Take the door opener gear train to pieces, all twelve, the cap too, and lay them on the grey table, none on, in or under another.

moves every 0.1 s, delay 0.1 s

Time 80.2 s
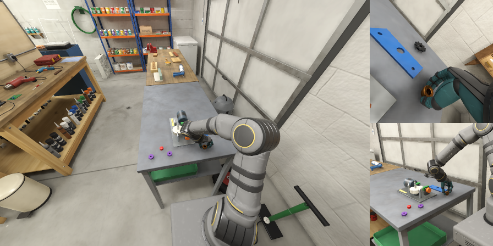C544 R531653359501600500598499520026t513521604i520559605m506560605e545560301

R500490501501499500500t500492500i500507500m500507500
R498479502503499501500m500505500e500491486
R492472504509496502500
R486470507515494503500t500497500
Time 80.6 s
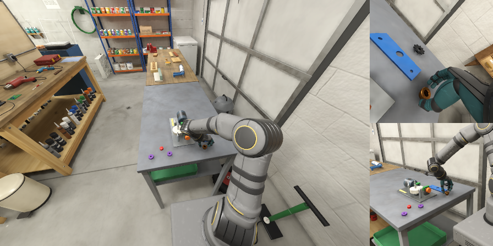C544 R530648359500600502598500521038t513515604i520566605m506565605e545559299

R479472512519491502500
R473473516519489502500m499501500
R466471522517486500500
R460468525514484499500
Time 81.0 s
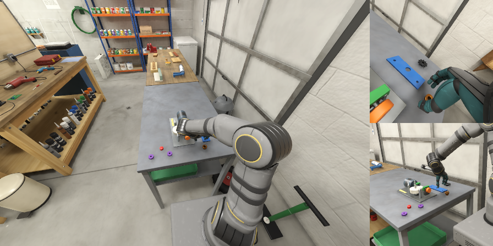C544 R523638364496597523595497531041t513513604i520566605m505566605e541554290

R456467529507482497500
R454469531499482495500
R455477532491483494500
R458486531485485493500
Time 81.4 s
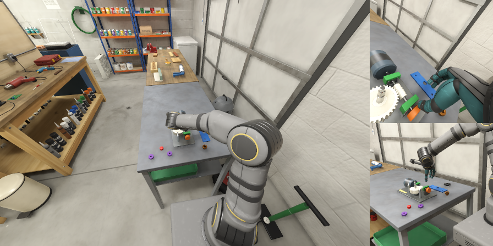C544 R507627374494596528586490550041t513513604i520566605m505567605e539554292

R463495528482488494500
R469501524482490495500
R477504519486493497500
R484505513490495498500
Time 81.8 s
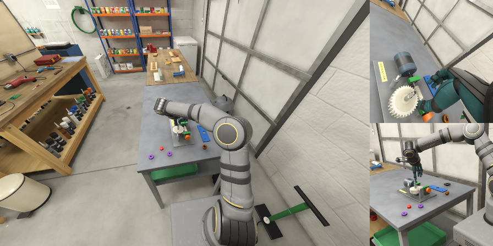C544 R494625383499600507577496564041t513513604i520566605m505567605e535565308

R492503507
R497501503498499500500
hold
R501499500500500500500
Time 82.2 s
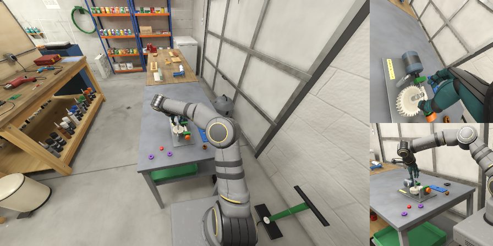C544 R491626385500600500575500566041t513513604i520566605m505567605e531570314

hold
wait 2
R500509500t500504500i500495500m500495500
R500518499
R501526499500499501500t500501500i499500500m501500500
